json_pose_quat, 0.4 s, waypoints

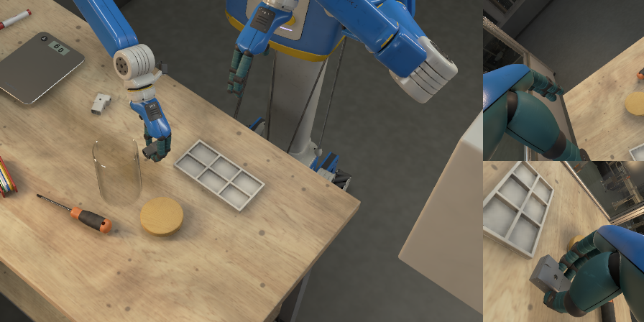R 521 -96 962, 16 -7 -98, 43 90 0, 26, tips 15 25 124, 20 67 125, 4 66 125. L 495 124 1349, 0 0 -100, -100 0 0, 96, tips 15 12 123, 21 -106 124, 4 -106 125. Camera 1296 510 2305, -52 -25 -82, -51 86 6
{"right": {"position": [0.521, -0.096, 0.962], "rotation": [0.086, 0.220, 0.972, -0.017], "gripper": 0.026, "thumb": [0.015, 0.025, 0.124], "index": [0.020, 0.067, 0.125], "middle": [0.004, 0.066, 0.125]}, "left": {"position": [0.495, 0.124, 1.349], "rotation": [0.000, 0.707, -0.707, -0.001], "gripper": 0.096, "thumb": [0.015, 0.012, 0.123], "index": [0.021, -0.106, 0.124], "middle": [0.004, -0.106, 0.125]}}

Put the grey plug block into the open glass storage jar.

{"right": {"position": [0.523, -0.106, 1.090], "rotation": [-0.015, 0.419, 0.907, -0.039], "gripper": 0.011, "thumb": [0.016, 0.039, 0.121], "index": [0.020, 0.058, 0.122], "middle": [0.004, 0.061, 0.123]}}
